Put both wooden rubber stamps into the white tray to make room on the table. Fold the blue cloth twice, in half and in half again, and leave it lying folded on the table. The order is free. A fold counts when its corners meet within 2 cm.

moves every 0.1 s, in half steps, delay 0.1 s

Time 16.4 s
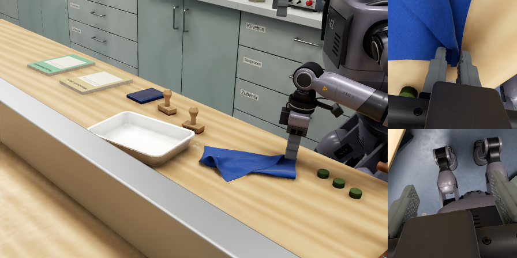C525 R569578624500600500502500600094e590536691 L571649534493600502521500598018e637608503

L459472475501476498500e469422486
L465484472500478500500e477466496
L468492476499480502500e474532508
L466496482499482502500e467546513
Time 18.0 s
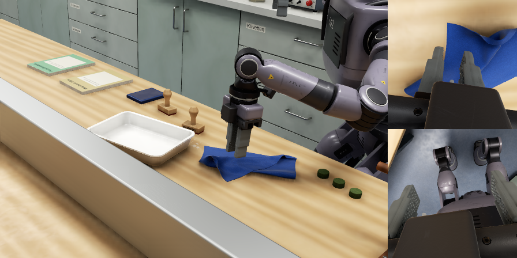C525 R569578624500600500502500600094e590536691 L534639511494600496449500586024e605607512

hold
L495514497500496500500
L489532491502492501500
L484550488503488502500
L483558485503484502500
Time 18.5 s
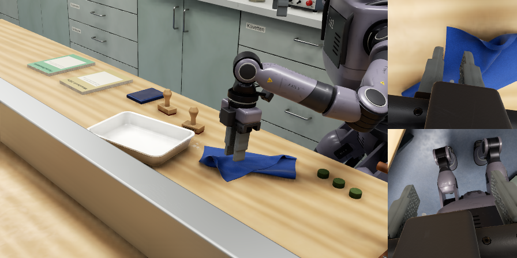C525 R569578624500600500502500600094e590536691 L532644510494600497445499584024e604609513

L486552489501488503500
L492542493499492502500
L496528495
L498518499
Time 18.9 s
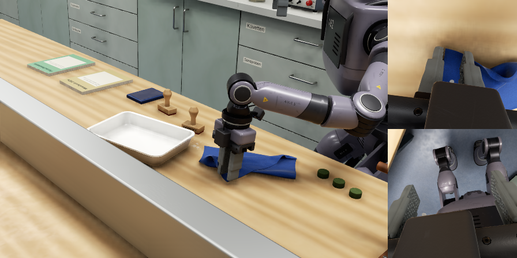C525 R569578624500600500502500600094e590536691 L530654508493600497439498579024e604613514

hold
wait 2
L499508502500500500476
hold
hold
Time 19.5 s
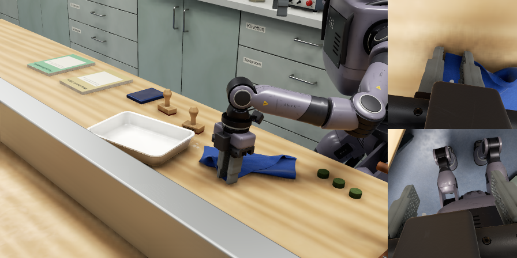C525 R569578624500600500502500600094e590536691 L529655508492600498438497579024e604613514

hold
L500506500
hold
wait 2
L500482507499508497500
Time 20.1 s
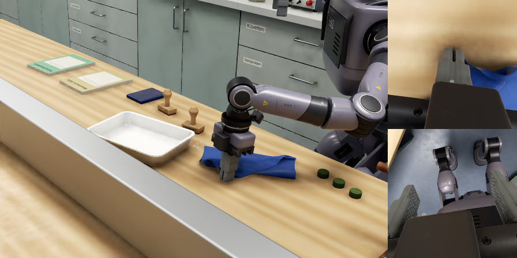C525 R569578624500600500502500600094e590536691 L529655508492600498438497579002e604613514

L501462517499516497500
L497442533500526500500
L494434545500536500500
L492442553498542499500
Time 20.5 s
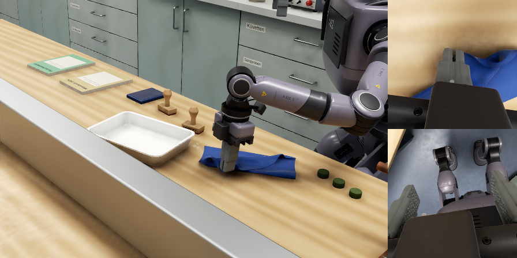C525 R569578624500600500502500600094e590536691 L529645513493600499451498587002e601610515

L490458555498544499500
L489468554498544499500e479482508
L487478553498542499500e480478507
L487486546500536500500e483480506
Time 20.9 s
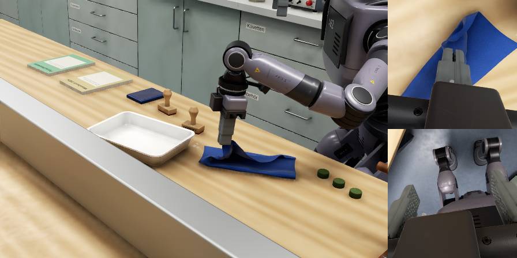C525 R569578624500600500502500600094e590536691 L527636525493600499483499598002e597606517

L490494536500526500500e488486504
L495498520500514500500e493492503
hold
hold
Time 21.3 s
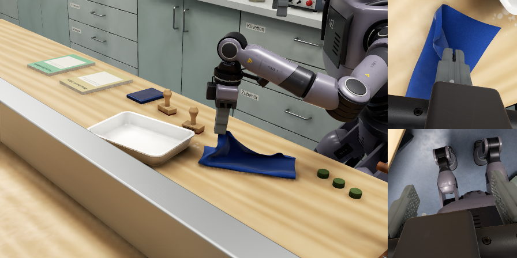C525 R569577624500600500502500600094e590536691 L525635532493600500499500600002e595604517

hold
L490508520500512500500
L482518543500522500500
L475536557498528499500
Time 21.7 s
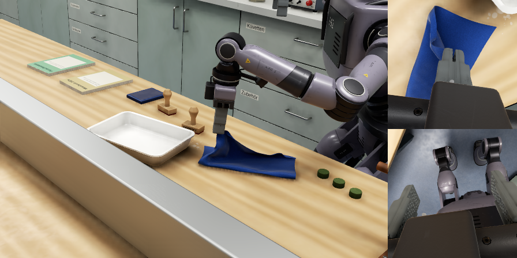C525 R569578624500600500502500600094e590536691 L523637536493600501507499600002e593605520

L473550561498528499500
L477560549500520500500
L485558533500510500500
L493548519500504500500
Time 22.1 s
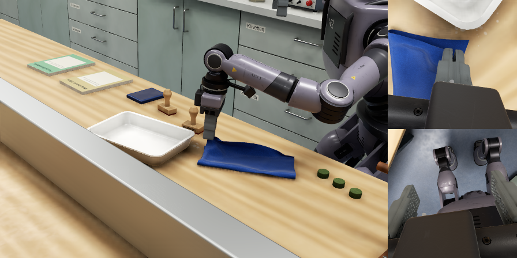C525 R569578624500600500502500600094e590536691 L518649547494600501522500598002e588610526

L497534510
L498520503
hold
hold
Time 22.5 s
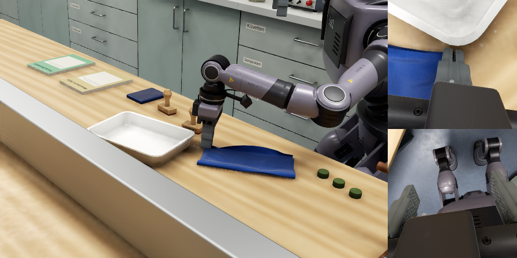C525 R569578624500600500502500600094e590536691 L518654548494600501523500597002e588612527

hold
hold
hold
L500500500500500500516
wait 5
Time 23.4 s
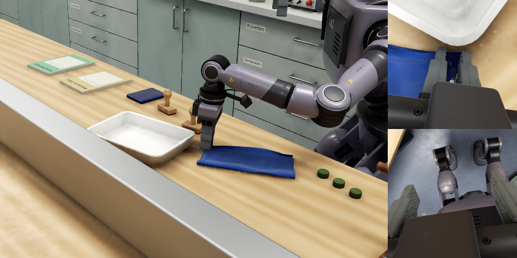C525 R569578624500600500502500600094e590536691 L518654548494600501523500597018e588612526

hold
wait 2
L500486500500502500500
L500472500500506500500
L498464496500516500500
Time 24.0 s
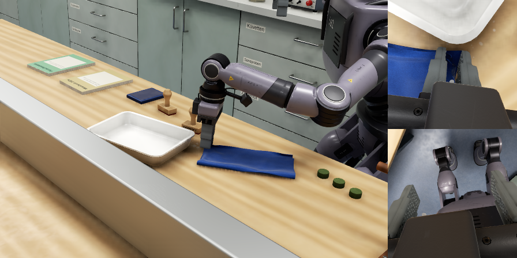C525 R569578624500600500502500600094e590536691 L518651548494600502525500597018e588611526

L497464493500528500503
L494472490500542500500
L495484485500554500500
L493490484500560500500
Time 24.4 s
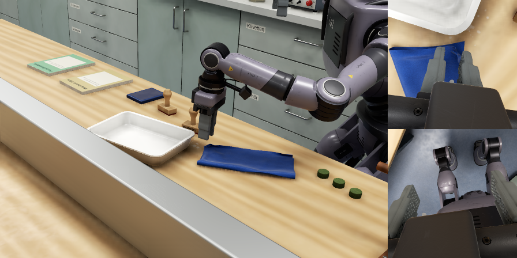C525 R569578624500600500502500600094e590536691 L517645546495600503553500585021e587608526

L492492486500560500500
L494490487500560500500
L495490485500560500500
L493490484500560500503
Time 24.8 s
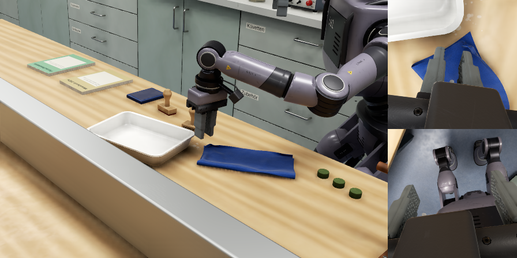C525 R569578624500600500502500600094e590536691 L515643543497600506585499552021e585605527

L492492486500560500500
L493492484500562500500
L496492484500562500505
L495490485500558500500
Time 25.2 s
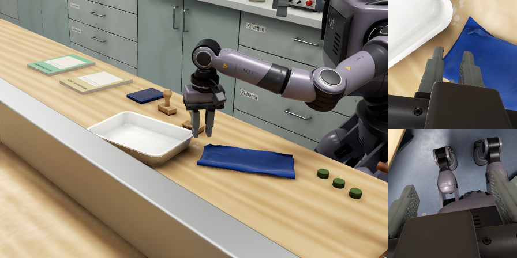C525 R569578624500600500502500600094e590536691 L514641539500600507600499509026e583602528

L494492487500554500500
L494494490500540500500
L498496492499526502500
L499498497499514502500
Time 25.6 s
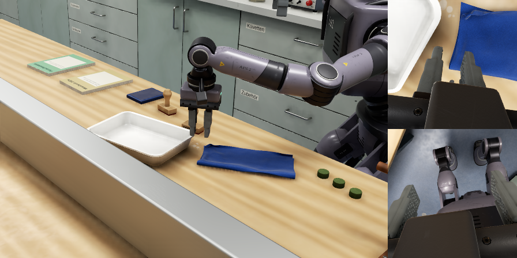C525 R569578624500600500502500600094e590536691 L513639537502600507597499477026e582600529

hold
L498500499
hold
L500500500
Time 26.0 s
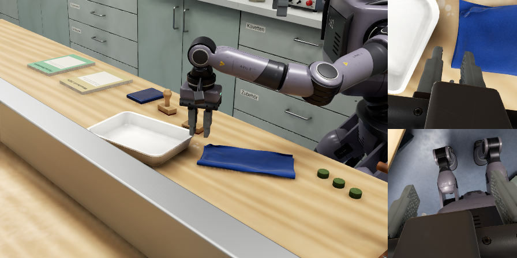C525 R569578624500600500502500600094e590536691 L513639537502600507597499475026e582600529

L502502501
L506514501
L511530504499500497500e511508490
L518548509500500496500
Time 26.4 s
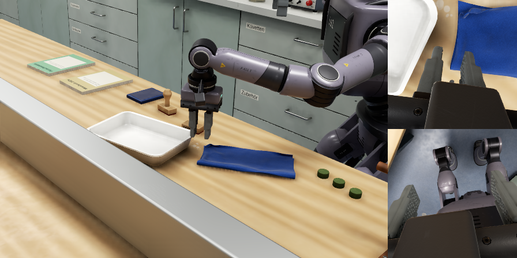C525 R569578624500600500502500600094e590536691 L514643537503600506597499475026e583601528

L521558512500500496500
L518552509
L510540506499500497500
L507528504
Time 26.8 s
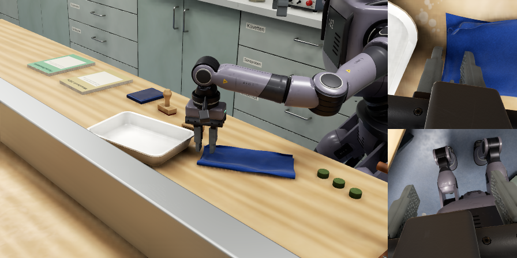C525 R569578624500600500502500600094e590536691 L518654539506600506597496475026e586606527

L503518502
L500510500
L500510500
hold
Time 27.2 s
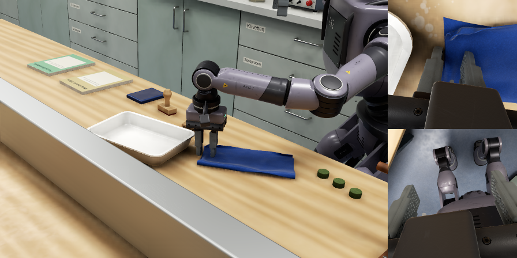C525 R569578624500600500502500600094e590536691 L518655539506600505597496475026e586606527

hold
L502510501501500498500
L503510499499500497500
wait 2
L503508502
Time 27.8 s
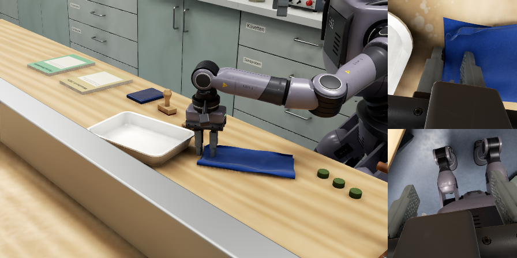C525 R569578624500600500502500600094e590536691 L518655539506600505597495475026e585606527

L504508505
L504508509
L504508512
L503508514
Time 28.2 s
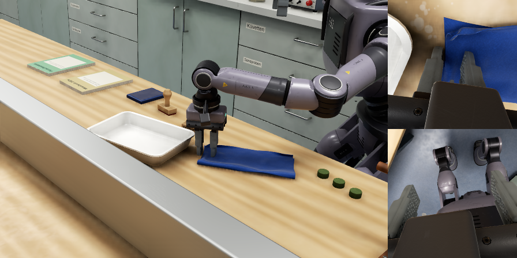C525 R569578624500600500502500600094e590536691 L518655540506600504597495476026e586607527

L504508512
hold
hold
L501508505
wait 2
L505504503
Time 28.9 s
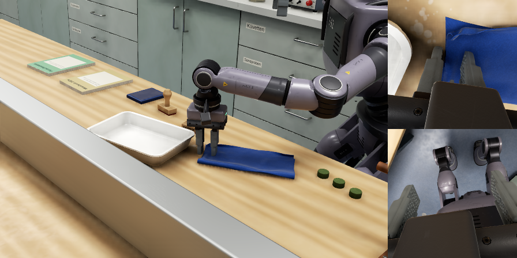C525 R569578624500600500502500600094e590536691 L518655541506600504597495476026e586607527

L511498502
L518498501
L523498504
L517500515
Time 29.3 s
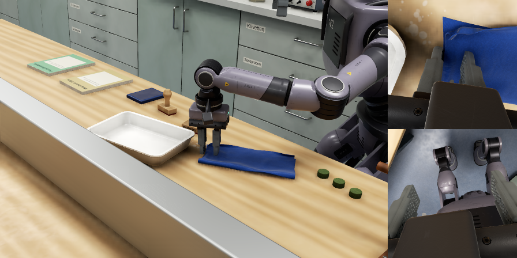C525 R569578624500600500502500600094e590536691 L521654542507600505597495475026e588607524

L506500522
L499500525
L499500525
L498500522
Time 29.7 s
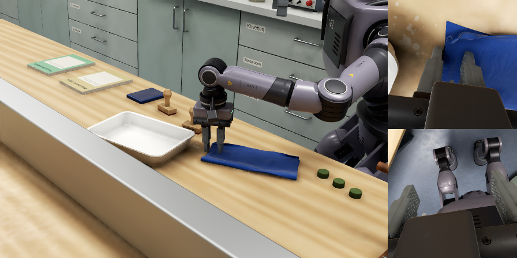C525 R569578624500600500502500600094e590536691 L523654546507600505597495475026e588608525

L499500518
hold
hold
hold
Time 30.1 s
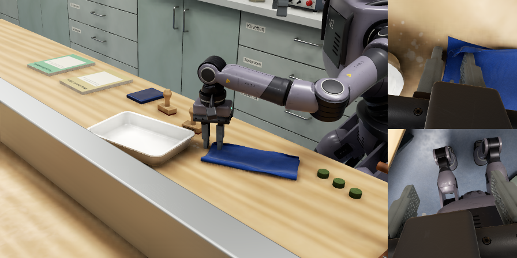C525 R569578624500600500502500600094e590536691 L522654549507600505597495475026e587608526

L500490500501496498500
L502478501500490500500
L502472504499476502500
L505472503499460502503
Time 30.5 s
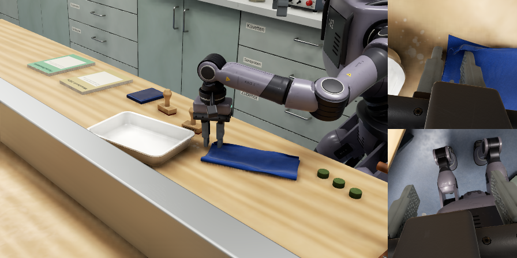C525 R569578624500600500502500600094e590536691 L523651549507600505598495481026e587608526

L509480505499446502500
L511488504499438502504
L511492504499434502500
L511494504499432502505
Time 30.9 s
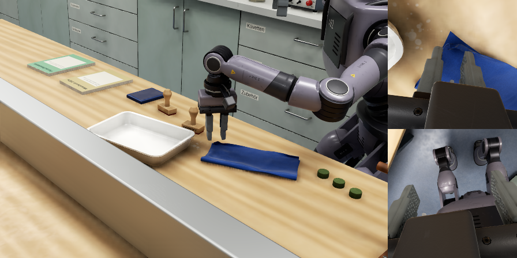C525 R569578624500600500502500600094e590536691 L525647550502600506597496523027e590608523

L511494504499432502500e514500488
L511494504499432502500
L511492504499432502500
L510492506499432502503
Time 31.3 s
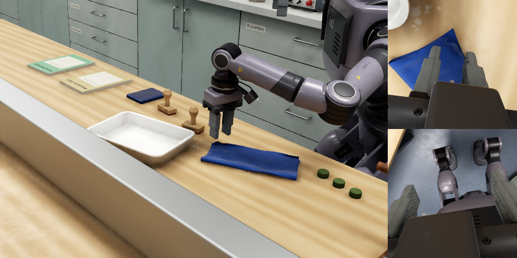C525 R569578624500600500502500600094e590536691 L527646551498600505573498569031e593609521

L510494506499434502500
L510494503499440502500
L509494501500454500500
L506496501500470500500
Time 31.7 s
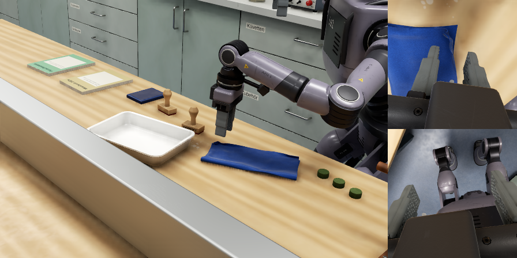C525 R569578624500600500502500600094e590536691 L529644552494600502534500594034e594610520

L502500501500486500500
hold
hold
hold
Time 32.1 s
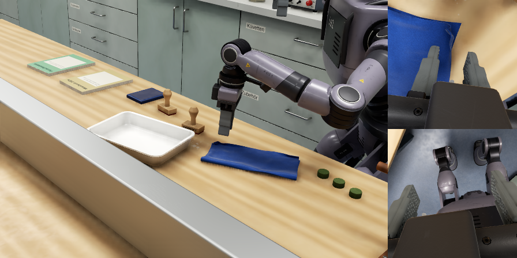C525 R569578624500600500502500600094e590536691 L530644552494600501525500597034e594610520

L491512499500506500497
L482526499500510500494
L480536498500512500500
L480538498500512500500
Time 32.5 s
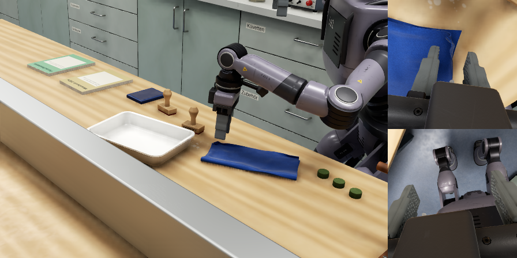C525 R569578624500600500502500600094e590536691 L527649552494600502531500595034e593611522

L488530497500508500500
L497518498
L500510500
hold
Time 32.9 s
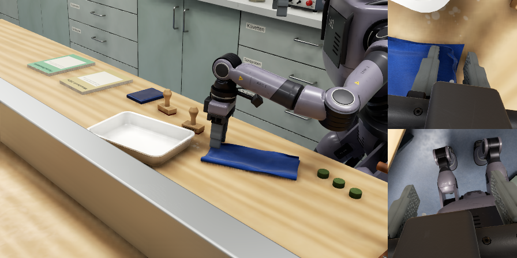C525 R569578624500600500502500600094e590536691 L525653552495600502534500594028e593613522

hold
L502498501500500500472
hold
L500500500
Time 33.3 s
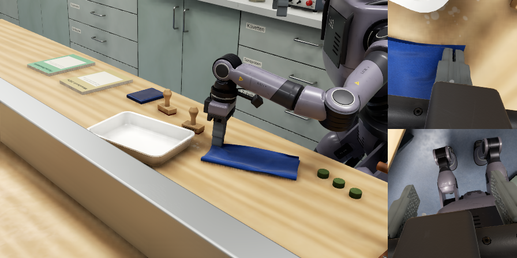C525 R569578624500600500502500600094e590536691 L525653552494600502534500594002e593613522

hold
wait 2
L501486498
L500470496
L500456496
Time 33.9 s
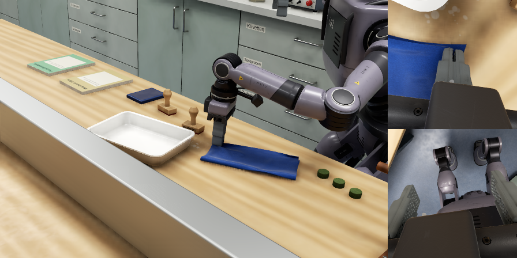C525 R569578624500600500502500600094e590536691 L525651552495600502534500594002e593612522

L503452495
L505454496
L505464499
L503480499
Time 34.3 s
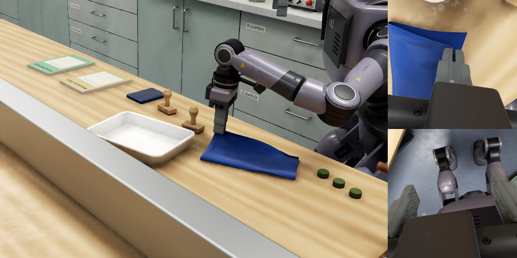C525 R569578624500600500502500600094e590536691 L526641551494600502534500594002e592609522

hold
L500500500
hold
hold
hold
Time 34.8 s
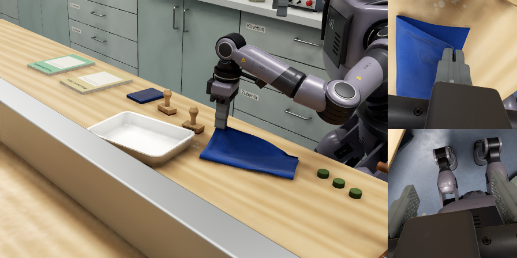C525 R569578624500600500502500600094e590536691 L526640551495600502534500594002e591608522

hold
L499500502490502506500
L497502501478502510500
L498502499467504513500
L498502499461504514500
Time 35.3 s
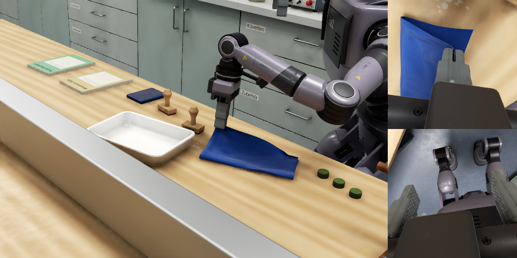C525 R569578624500600500502500600094e590536691 L526640551488598487535516592002e591608522

L499504502459504515500e488496509
L499508506457504517500
L499514509457502517500
L500522512460500516500
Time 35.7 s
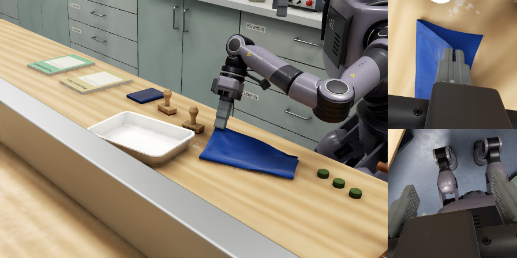C525 R569578624500600500502500600094e590536691 L526642552476587457533549581002e588609525

L501530514468500511500
L501534514477500507500
L500532512487500506500
L499528509492500505500
